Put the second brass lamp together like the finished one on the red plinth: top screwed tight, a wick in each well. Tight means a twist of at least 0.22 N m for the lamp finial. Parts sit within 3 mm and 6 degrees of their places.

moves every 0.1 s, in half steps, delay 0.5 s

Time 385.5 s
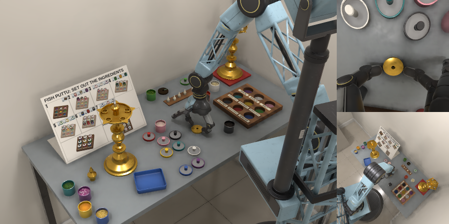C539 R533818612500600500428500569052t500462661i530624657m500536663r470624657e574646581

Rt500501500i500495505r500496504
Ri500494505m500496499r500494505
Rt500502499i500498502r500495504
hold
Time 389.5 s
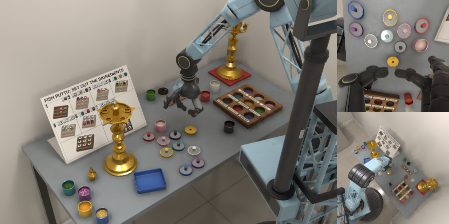C539 R520788603499600502427498568025t500474657i530612667m500522658r470611667e583632563

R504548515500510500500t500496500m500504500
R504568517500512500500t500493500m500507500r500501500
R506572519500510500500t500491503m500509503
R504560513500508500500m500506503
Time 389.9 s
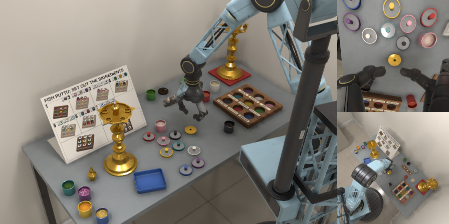C539 R524795606500600501427499568034t500470658i530625657m500527660r470624657e582634566

R505542507
R502520502500502500500
R502506500
R500500500
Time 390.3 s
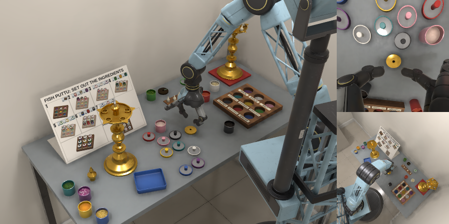C539 R525807609500600500432500573045t500465658i530625657m500533661r470625656e576641573

hold
R500502500
R502512500
R502522500
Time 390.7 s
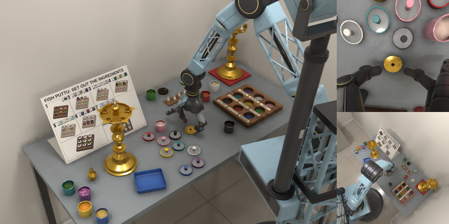C539 R525812610500600500434500575052t500461661i530625657m500536663r470625656e573644576

R502524498
R500520498
R500516500
R500516500
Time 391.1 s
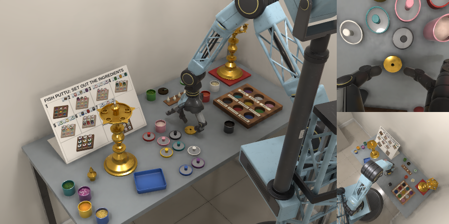C539 R525813610500600500434500575052t500461661i530625657m500536663r470625656e572644576

hold
hold
hold
Rt500505497
